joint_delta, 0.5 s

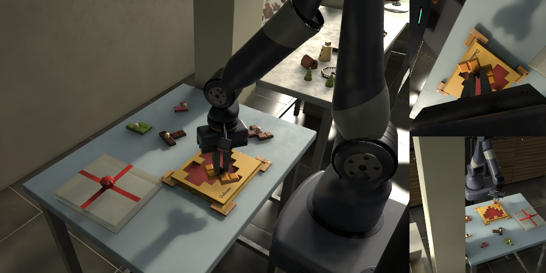R joints -12 22 119 0 39 50, 350 62 69, 0 0 -100, 61 79 0, 13. Torso joints 517. Base. Camera 2 622 660, 46 -65 -60, -81 -58 0

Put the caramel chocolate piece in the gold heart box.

R551496506497498655496 B500500500
